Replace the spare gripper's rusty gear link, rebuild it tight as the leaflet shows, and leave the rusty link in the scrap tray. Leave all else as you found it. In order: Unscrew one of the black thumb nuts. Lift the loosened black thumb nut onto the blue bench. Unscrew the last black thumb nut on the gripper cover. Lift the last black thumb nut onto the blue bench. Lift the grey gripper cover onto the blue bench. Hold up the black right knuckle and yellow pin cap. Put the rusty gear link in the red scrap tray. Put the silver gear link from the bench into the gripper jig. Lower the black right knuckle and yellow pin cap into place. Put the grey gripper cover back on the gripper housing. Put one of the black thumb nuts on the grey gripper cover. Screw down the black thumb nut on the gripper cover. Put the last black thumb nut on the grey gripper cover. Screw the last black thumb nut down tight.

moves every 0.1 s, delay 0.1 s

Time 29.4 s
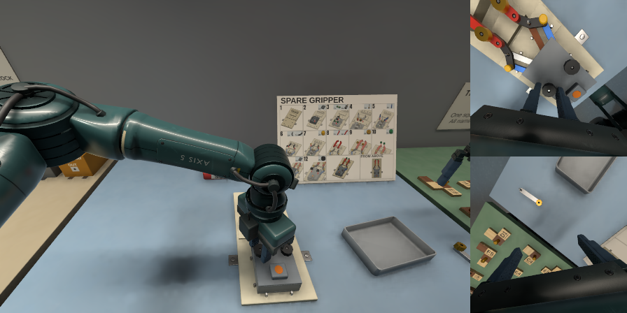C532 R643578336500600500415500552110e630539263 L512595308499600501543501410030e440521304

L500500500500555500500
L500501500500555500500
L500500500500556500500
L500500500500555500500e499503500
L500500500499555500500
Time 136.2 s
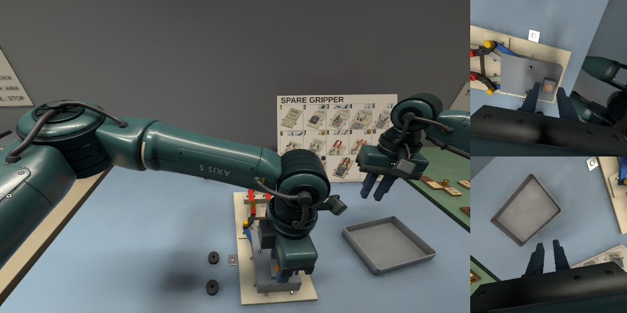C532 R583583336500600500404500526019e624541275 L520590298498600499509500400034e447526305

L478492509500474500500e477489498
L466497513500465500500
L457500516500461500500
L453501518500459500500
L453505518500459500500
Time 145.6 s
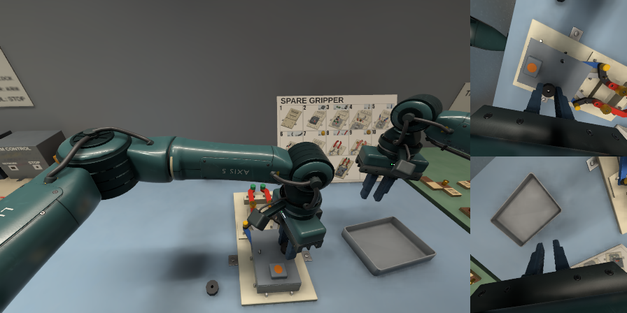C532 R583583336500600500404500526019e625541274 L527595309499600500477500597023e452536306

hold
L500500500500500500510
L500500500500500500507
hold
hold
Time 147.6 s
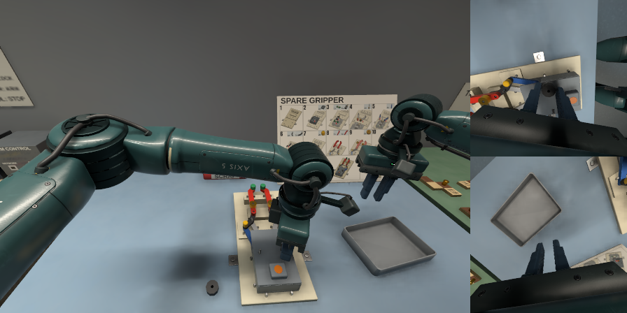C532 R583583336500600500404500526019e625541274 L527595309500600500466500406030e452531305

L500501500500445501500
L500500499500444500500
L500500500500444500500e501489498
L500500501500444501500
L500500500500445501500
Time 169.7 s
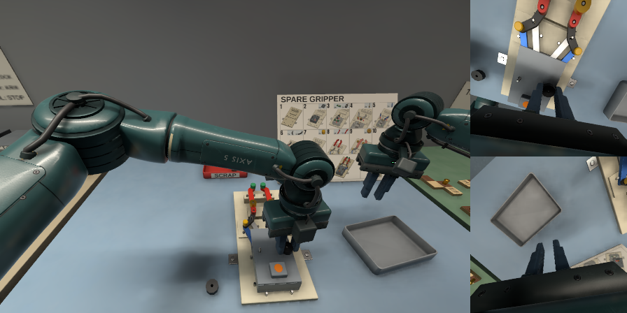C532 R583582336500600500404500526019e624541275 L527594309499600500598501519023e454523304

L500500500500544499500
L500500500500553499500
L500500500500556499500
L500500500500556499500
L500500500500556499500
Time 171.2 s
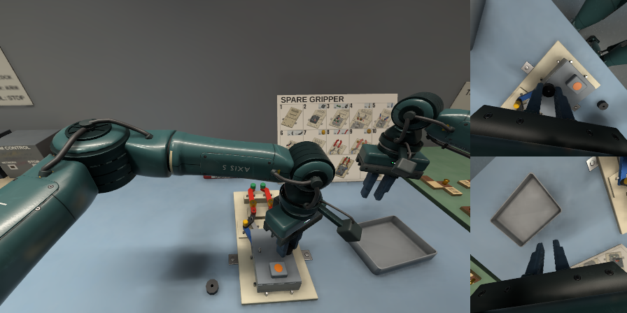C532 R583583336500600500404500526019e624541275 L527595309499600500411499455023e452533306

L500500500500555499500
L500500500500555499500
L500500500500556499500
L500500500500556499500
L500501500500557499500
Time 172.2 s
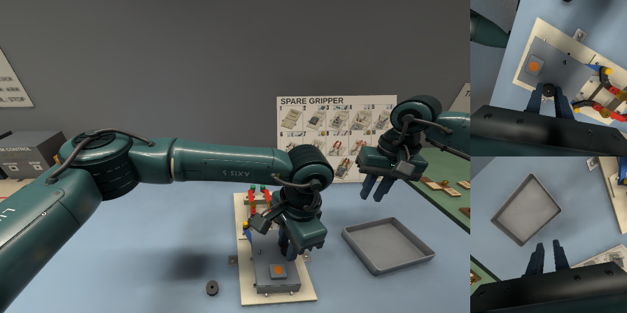C532 R583584336500600500404500526019e624541274 L527596309499600499470500595023e452537306

L499500501500502500511
hold
hold
hold
hold
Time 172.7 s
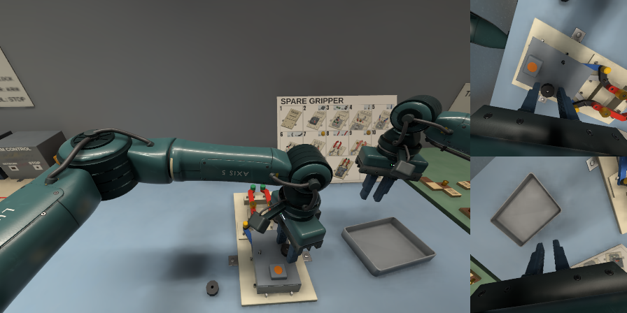C532 R583584336500600500404500526019e625541274 L527596309499600499471500596034e452537306

L500496500
L500490500500499500500
L499484499500495500500
L497481498500488500500
L491487497500473500500
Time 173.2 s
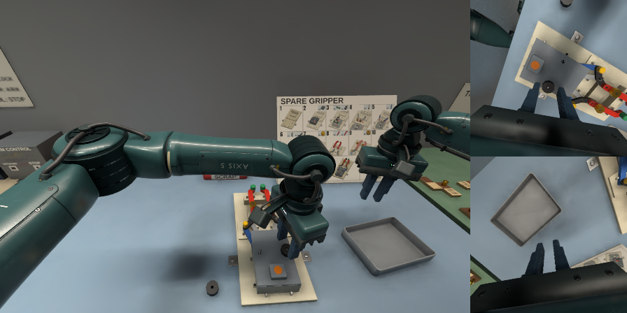C532 R583584336500600500404500526019e625541274 L526592309499600499469500595034e452535306

L485494495500459500500
L477498493499451500500
L471500491499448501500
L466500489499447501500
L463500487500448501500e463490496
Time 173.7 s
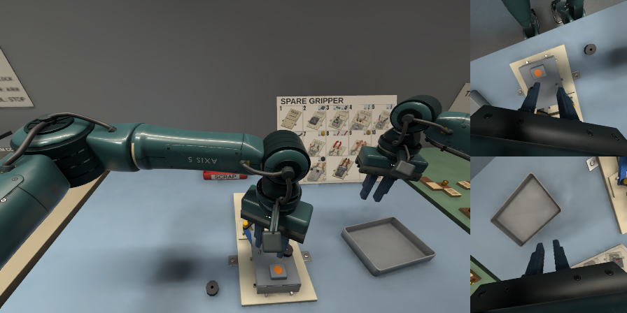C532 R583584336500600500404500526019e625541274 L516588306500600500412500547034e441531306

L460500486500447501500e461488493
L461500487499447501500
L464500488499447500500
L469503490499448501500
L476512492499449501500
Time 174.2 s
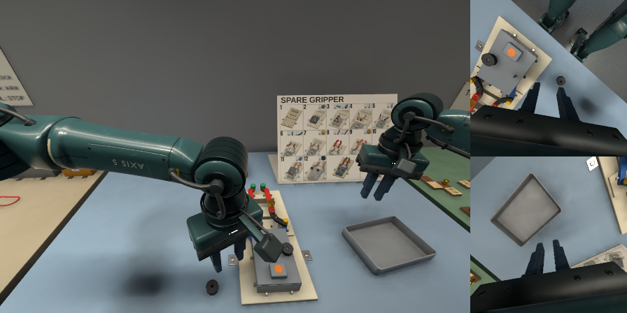C532 R583583336500600500404500526019e625541275 L494587298501600500417501444034e421526302

L483520494499453501500
L490524496499468501500
L495524498500483501500
L498518499500493500500
L500512500
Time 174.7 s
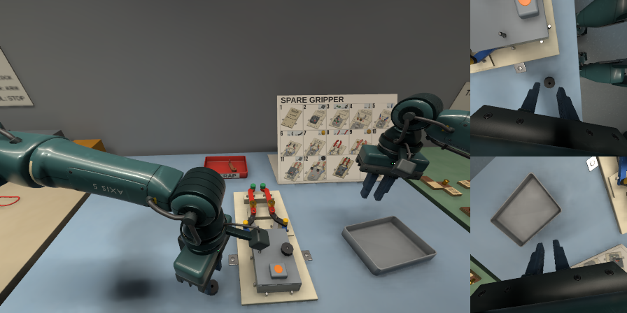C532 R583583336500600500404500526019e625541274 L488597296500600500464500407034e414529300

hold
hold
L500500500
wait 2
L500501499
L501502498500499501500
L501505498
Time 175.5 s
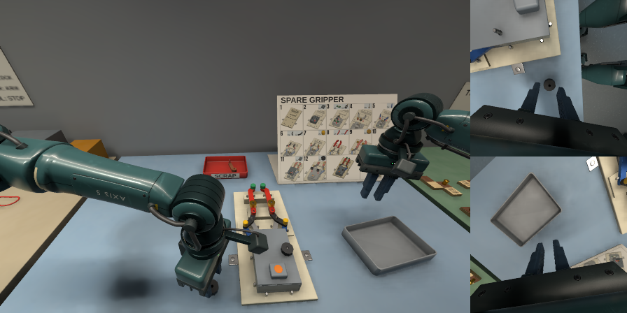C532 R583583336500600500404500526019e625541275 L487601296500600500465500406034e414531301

L500508500
L499510500
L500510500e501502501
L500508500
L500505501
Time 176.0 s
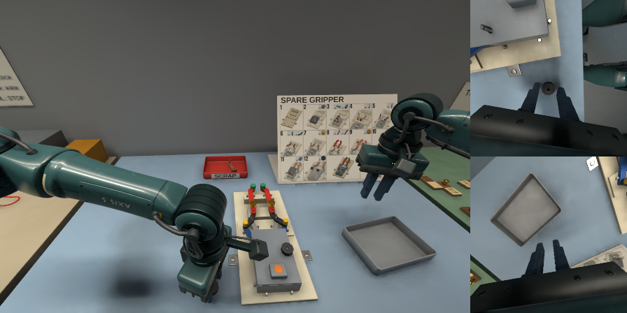C532 R583583336500600500404500526019e625541274 L488605295499600499466499406034e415533301

hold
hold
hold
L500500500500500500466
hold
hold
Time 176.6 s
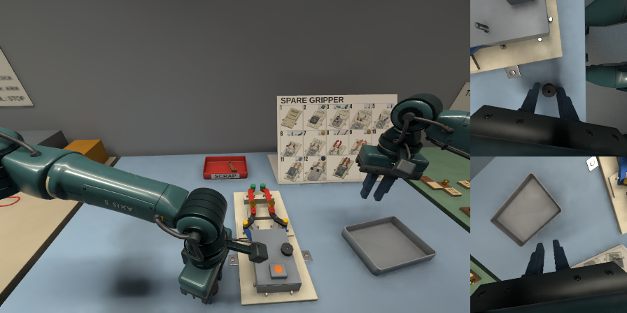C532 R583583336500600500404500526019e625541274 L488606295499600500466499406032e415534301

hold
hold
hold
L500498500
L500493499
L500485500
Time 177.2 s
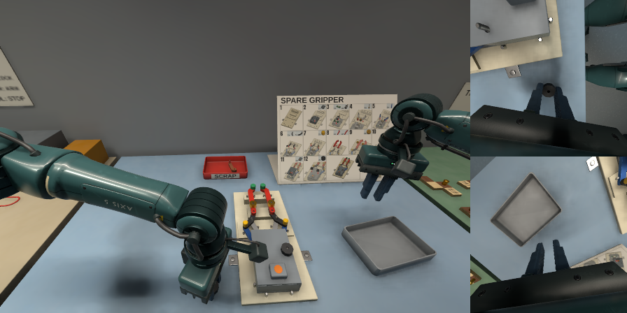C532 R583583336500600500404500526019e625541274 L488606295499600500466499406023e415534301

L500476501
L501468501500495500500
L502465500500485500500
L503470502500471500500
L506481504499458500500e505484498
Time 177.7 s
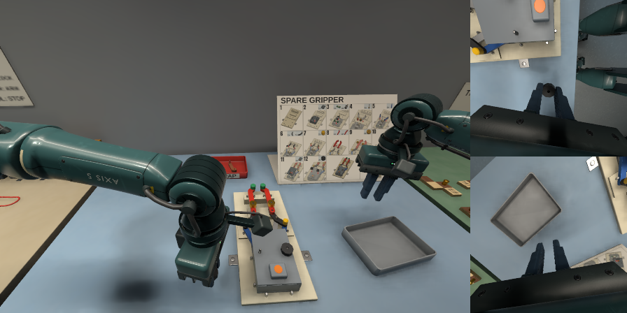C532 R583583336500600500404500526019e625541274 L488592295500600500476500403023e414526300

L509491505499450500500e510486500
L512497506500449501500
L515500508500448501500
L518500509500448500500
L520500510500449500500
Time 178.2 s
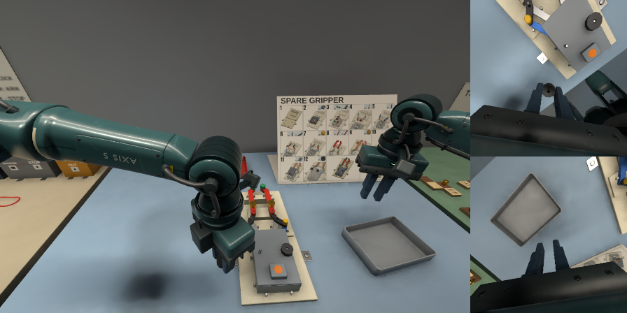C532 R583583336500600500404500526019e624541274 L495587299500600499569500428023e420520300

L522500511500448500500
L522500512500448500500
L521500511500448501500e523490501
L518500509500448501500e522489499
L516500508500448500500
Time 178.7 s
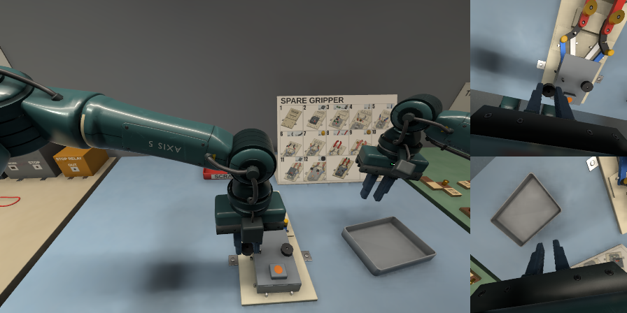C532 R583583336500600500404500526019e625541274 L506587305500600500598500518023e432516302

L513500507500448500500
L510500506500448500500
L507500504500454501500
L505500502500464500500
L503500502500477500500
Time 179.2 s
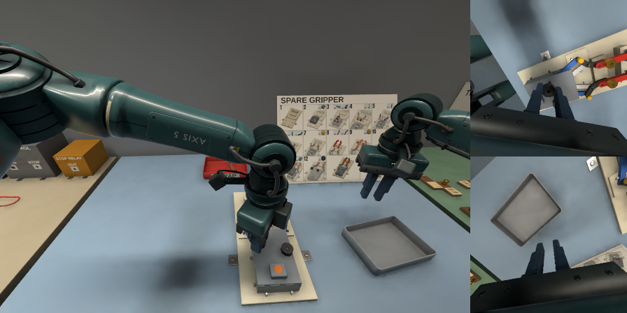C532 R583583336500600500404500526019e624541275 L512587308500600500546500589023e440511301

L501500501
hold
L500500500500500500500
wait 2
L499500499500496500500
L499500499500492499500
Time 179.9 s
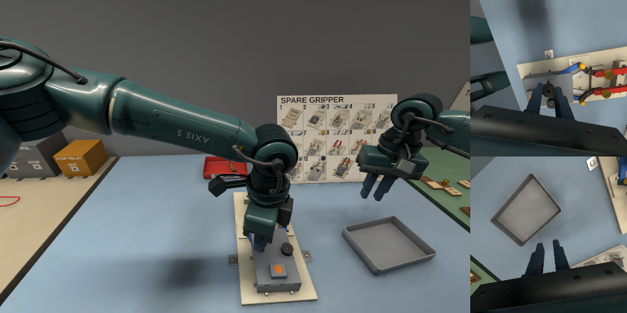C532 R583583336500600500404500526019e624541274 L512587308500600500532500595023e441510300

L499501500500489499500
L499503500499488499500
L499507500499492500500
L499512500500497500500
L500514500
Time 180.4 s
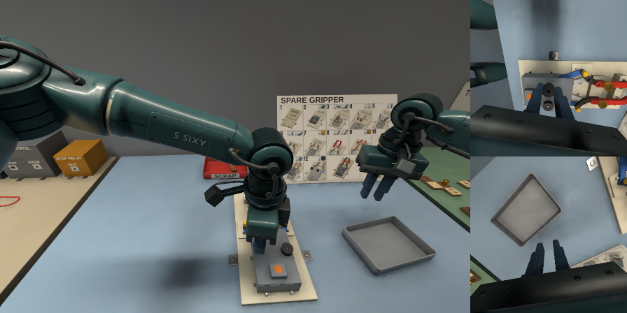C532 R583583336500600500404500526019e625541274 L512588308501600499515500599023e441509300

L500513499
L500510499
L500509500
hold
hold
L500504500
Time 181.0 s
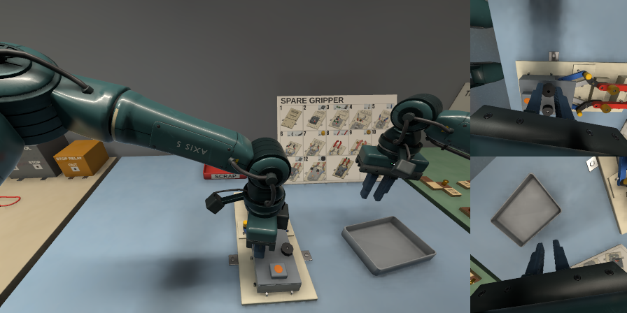C532 R583583337500600500404500526019e625541275 L512592308501600500515500599023e441511301

L500499500
L501498500
hold
L501499499
L500500500
L500502500
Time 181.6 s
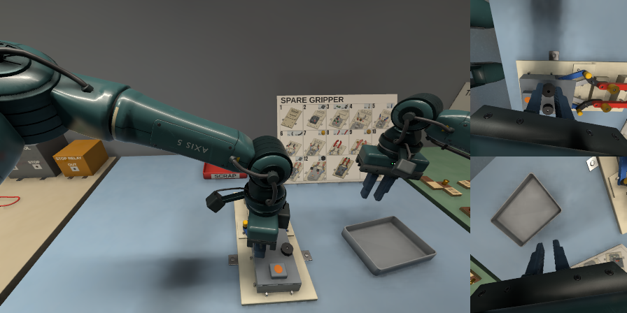C532 R583583336500600500404500526019e625541274 L512592308501600500515500599023e441511301

L500503500
L500504500
L500505500
L500505500
L500504500
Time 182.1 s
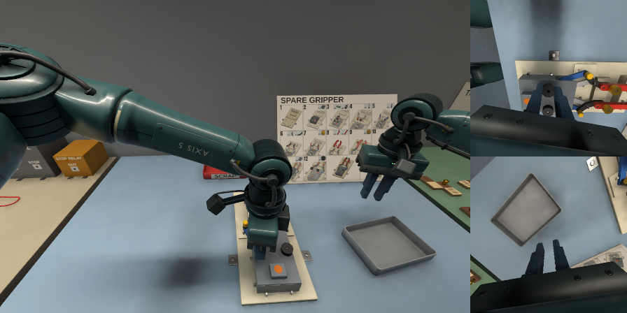C532 R583583336500600500404500526019e624541274 L512593308501600500515500599023e442512301

hold
hold
L499501500
hold
L499501500499503500500
L499501500500523500500
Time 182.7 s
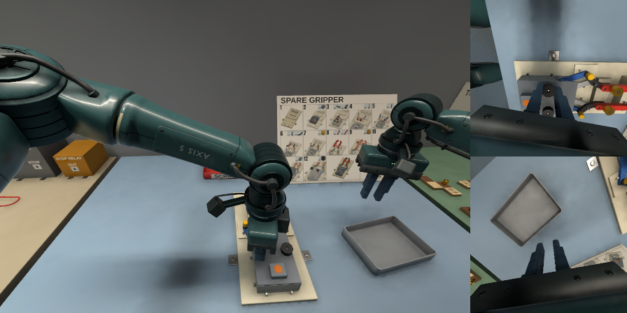C532 R583583336500600500404500526019e624541275 L512594308501600500515499599023e442512301

L499501500500544500500
L499501500500553500500
L499501500501555499500
L499501500501557499500
L500501500501557500500
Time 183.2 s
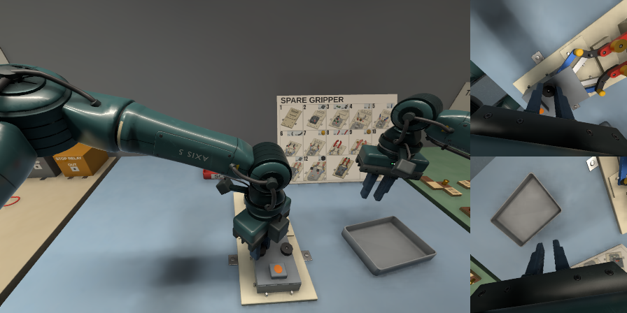C532 R583583336500600500404500526019e624541274 L512594308501600500579499562023e440517303

L500501500501556500500
L500501500501556499500e497506502
L499501500501556498500
L500501500501556499500
L500501500501555499500
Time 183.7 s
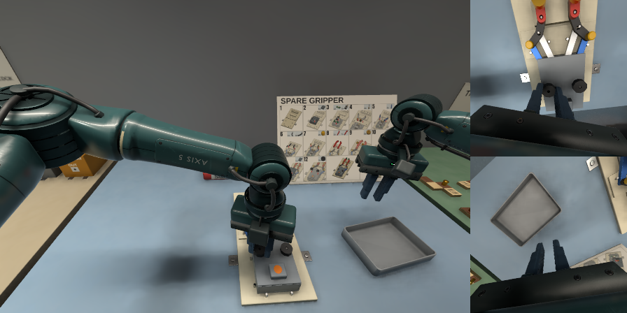C532 R583583336500600500404500526019e624541275 L512595308501600499592499461023e439522304

L500501500501555499500
L500500500501555498500
L500500500501556499500
L500501500500556499500
L500500500500556499500
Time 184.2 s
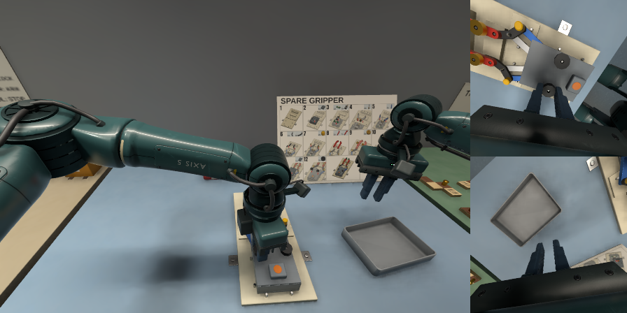C532 R583583336500600500404500526019e625541274 L512595308500600500511500401023e438527305

L500500500500556499500e498503500
L500500500500556499500
L500500500500556499500
L500500500500556499500
L500500499500555499500
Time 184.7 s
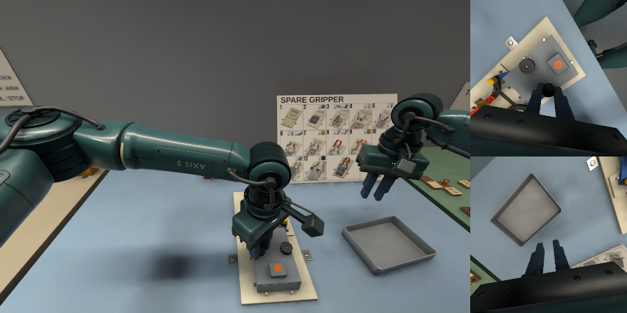C532 R583583336500600500404500526019e624541274 L512594308501600500419501441023e437529306

L500500499500556499500
L500500499500556499500
L500500499500556499500e499501500
L500500500500556499500
L500500500500555499500
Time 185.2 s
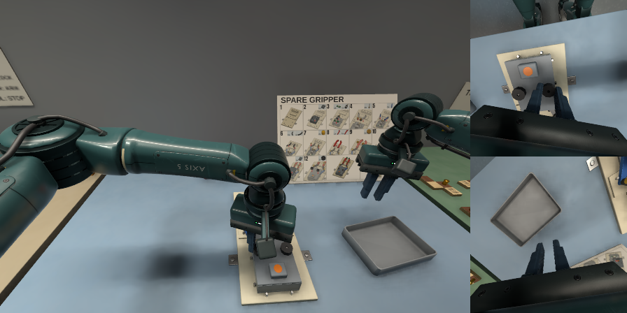C532 R583583336500600500404500526019e624541274 L512594308501600500409501542023e437531306

L500500500500556499500
L500500499500552499500
L500500499500533499500
hold
hold
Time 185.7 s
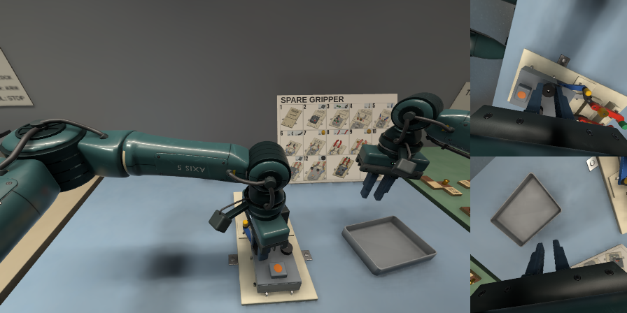C532 R583583336500600500404500526019e624541274 L512594308501600500476500597023e437533306

hold
L500500500500500500510
L500500500500501500508
L500500500
hold
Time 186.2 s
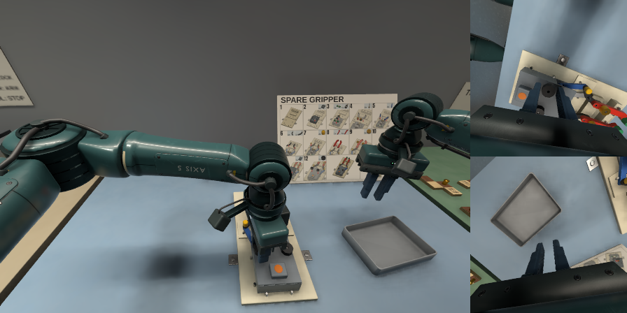C532 R583583336500600500404500526019e624541275 L512594308501600500479500598031e437533306

L500500500499487500500
L500500500499464500500
L500500500499449500500
L500500500499446501500
L500500500499444501500e502494500
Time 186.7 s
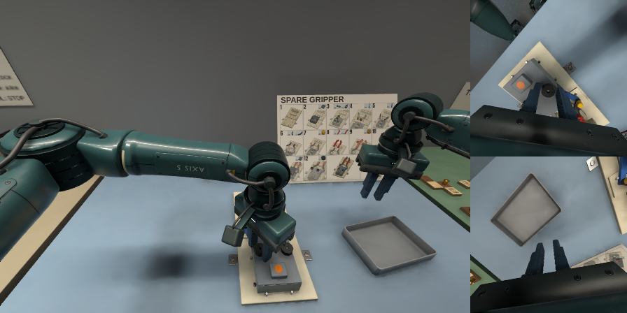C532 R583583336500600500404500526019e624541275 L512594308501600500430501572031e437533306

L501500500499443500500
L500500500499444500500
L499501500499444501500
L500500500499444501500e501493499
L501500500499444500500
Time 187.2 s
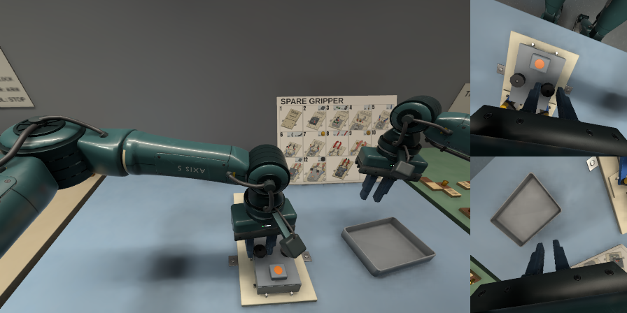C532 R583584336500600500404500526019e625541274 L512595308501600500403501474031e437532306

L500500500499444500500
L500500500499444501500
L500499500499444501500
L500499500499444501500
L500500500499445500500
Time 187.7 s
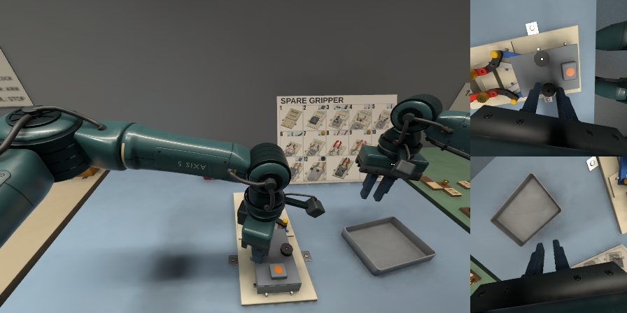C532 R583583336500600500404500526019e625541274 L512595308501600500466500406031e438528306

L500501500499444500500e501490498
L500500500499444501500
L500499500499444501500
L500500500499444501500
L500500500499445501500
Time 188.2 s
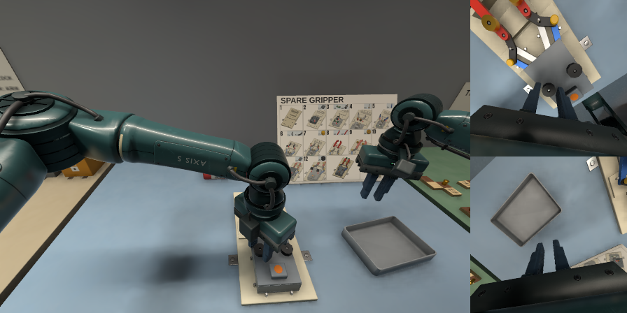C532 R583583336500600500404500526019e624541274 L512594308501600499572499431031e438524305

L500500500499444501500
L500500500500444500500
L500500500500445500500
L500500500499444501500
L500500500498444501500
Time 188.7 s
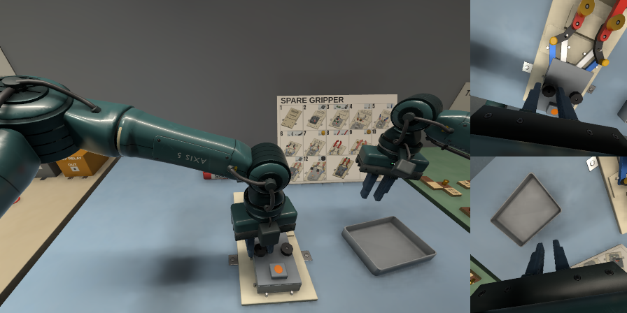C532 R583583336500600500404500526019e625541274 L512594308501600500596499529031e439519304

L500500500499444500500
L500500500499457500500
L500500500500480500500
L500500500500495500500
hold
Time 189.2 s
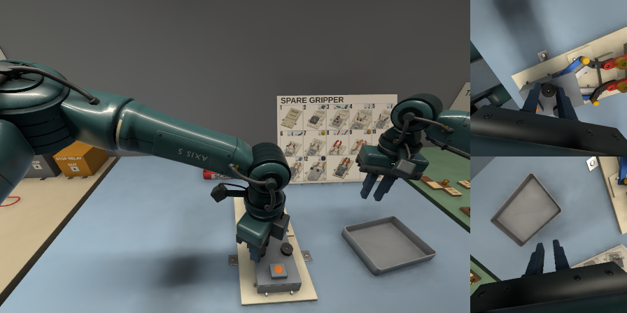C532 R583583336500600500404500526019e624541274 L512595308501600500553499585031e441515303

hold
L500500500500500500469
hold
hold
hold
L500500500500513500500
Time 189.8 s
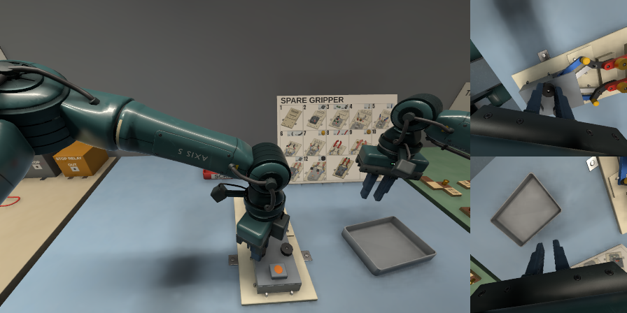C532 R583583336500600500404500526019e624541274 L512594308501600500553499585023e441515303

L500500500501535500500
L500500500501550500500
L500500500501555500500
L500500500501556499500
L500500500502556499500e497507502
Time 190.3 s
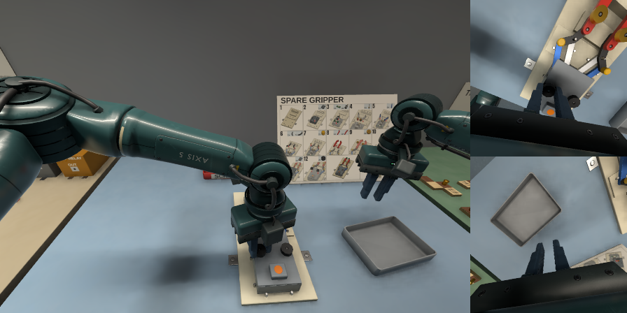C532 R583583336500600500404500526019e624541274 L512594308500600499597500523023e440519304

L500500500502555499500
L500500500501556499500
L500500500501556499500
L500500500501556498500
L500500500501556498500e497506501
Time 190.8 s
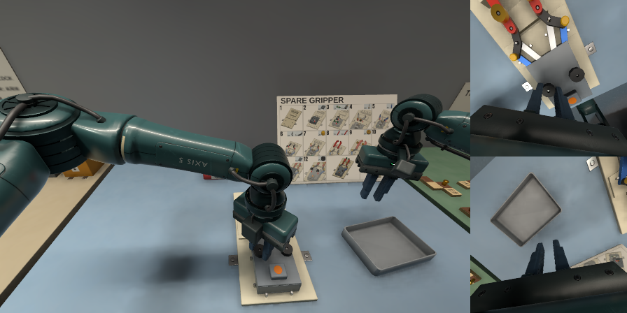C532 R583583336500600500404500526019e624541274 L512595308500600500568500427023e439524305

L500500500501557499500
L500500500501556499500
L500500500500556499500
L500500500500556499500
L500501500500557499500
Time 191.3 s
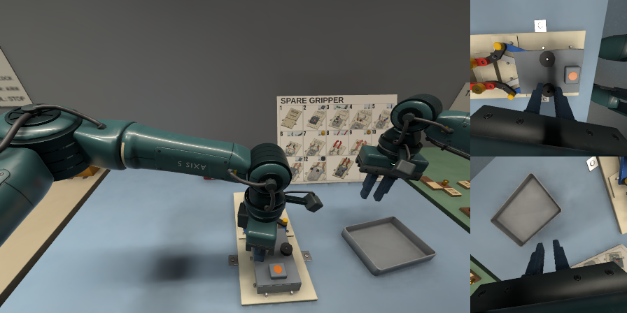C532 R583583336500600500404500526019e625541274 L512595308501600500480500402023e438528306

L500501500500556499500e499503500
L500501500500556499500
L500500501501556499500
L500500501501556499500
L500500500501557499500
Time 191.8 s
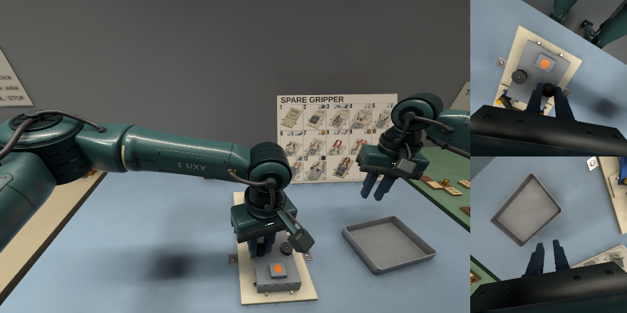C532 R583583336500600500404500526019e624541274 L512594308501600500402501480023e437530306

L500500500501557499500
L500500500500556499500
L500500500500556499500
L500501500500555499500e498500500
L500501500500555499500
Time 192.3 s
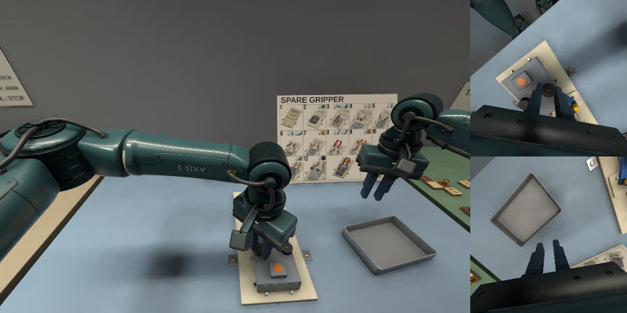C532 R583583336500600500404500526019e624541275 L512594308501600500428500569023e437533306

L501501499500544499500
L501501499500521499500
hold
hold
L500500500499500499510
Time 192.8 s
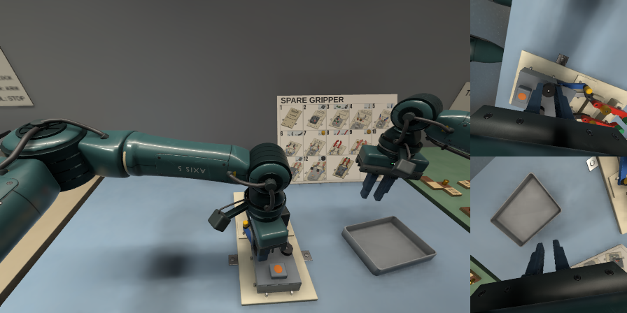C532 R583583336500600500404500526019e625541274 L512595308501600501480500598023e437533306

L500500500499500499507
L500500500
L500500500500500500500
L500500500500496500500
L500500500500477500500
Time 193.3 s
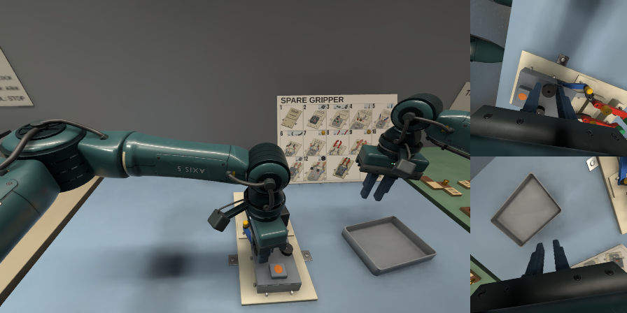C532 R583583336500600500404500526019e625541274 L512595308501600500479500598030e437533306

L500500500499456501500
L500500500499446501500
L500500500499444500500
L500500500499444500500
L499500500499443501500
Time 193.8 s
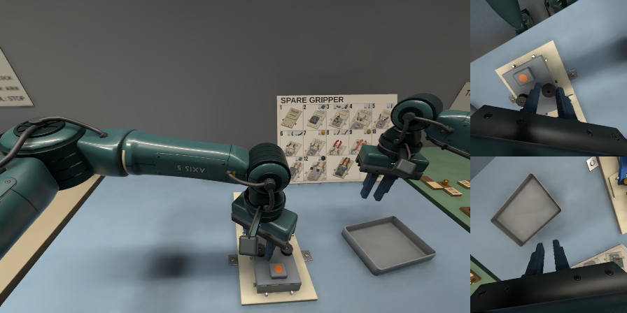C532 R583583336500600500404500526019e624541274 L512595308501600500412501548030e437532306

L500500500499444501500
L500500500499445500500
L500500500499445500500e500492499
L500500500499444500500
L500500500499444501500
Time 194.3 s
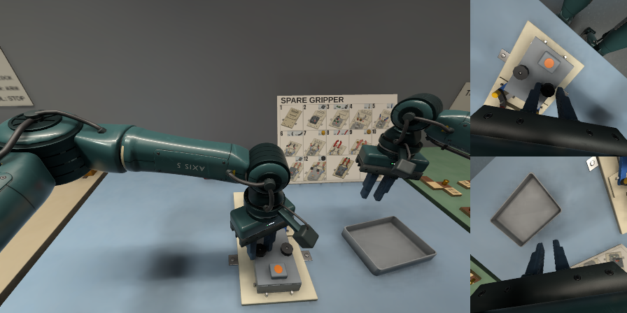C532 R583583336500600500404500526019e625541274 L512595308501600500415501447030e437530306

L500500500499444501500
L501500500499445500500
L500500500499445500500
L499500500499444501500
L500500500499444501500
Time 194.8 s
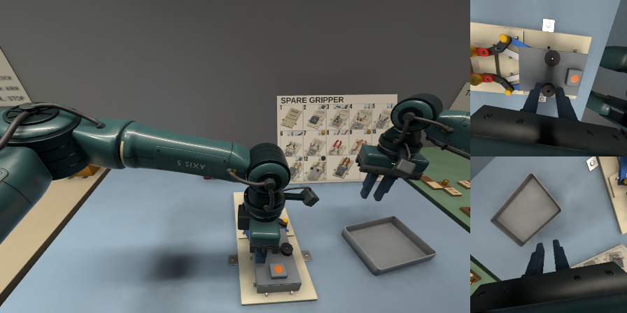C532 R583583336500600500404500526019e624541274 L512595308501600500494500400030e438527305

L501499500499444500500
L500500500499444500500
L499500500499443501500
L500500500499444501500e503489498
L501500500499444501500
